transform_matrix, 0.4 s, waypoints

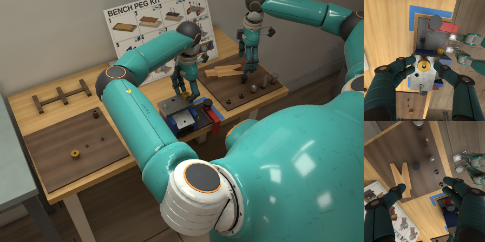R 515 -308 142, 0 0 -100, -93 38 0, 76, tips 0 -47 146, 12 46 147, -12 46 147. L 493 -42 127, 0 0 -100, -100 -6 0, 36, tips 0 28 145, 12 -25 146, -12 -27 146. Base. Camera -182 425 934, 54 -37 -75, -53 -85 3
right matrix: -0.377 -0.926 -0.005 0.515 -0.926 0.377 -0.005 -0.308 0.006 0.003 -1.000 0.142; gripper: 0.076; thumb: 0.000 -0.047 0.146; index: 0.012 0.046 0.147; middle: -0.012 0.046 0.147
left matrix: 0.061 -0.998 -0.002 0.493 -0.998 -0.061 -0.005 -0.042 0.004 0.002 -1.000 0.127; gripper: 0.036; thumb: 0.000 0.028 0.145; index: 0.012 -0.025 0.146; middle: -0.012 -0.027 0.146
base: 0.000 0.000 0.000

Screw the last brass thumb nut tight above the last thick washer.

right matrix: -0.377 -0.926 -0.005 0.515 -0.926 0.377 -0.005 -0.307 0.006 0.002 -1.000 0.142; gripper: 0.077
left matrix: 0.069 -0.998 -0.002 0.493 -0.998 -0.069 -0.004 -0.040 0.004 0.003 -1.000 0.151; gripper: 0.037; index: 0.012 -0.027 0.146
